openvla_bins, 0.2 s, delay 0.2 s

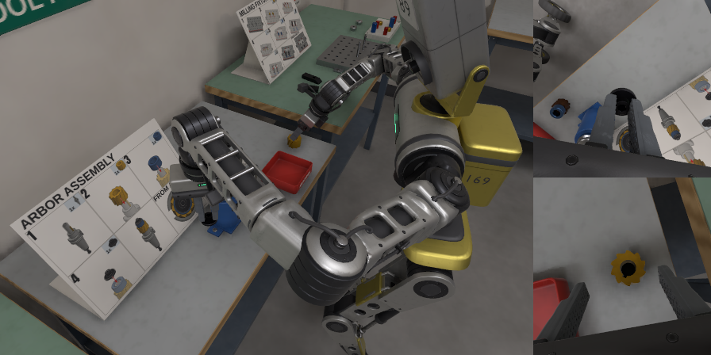R 114 -164 1262, -39 42 82, 53 -63 57, 78. L -116 72 733, -1 71 70, -99 11 -13, 15. Base. Camera 1642, 1 -72 -70

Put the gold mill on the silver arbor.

129 128 131 128 137 145 181 128 128 128 128 128 128 0 128 128 128
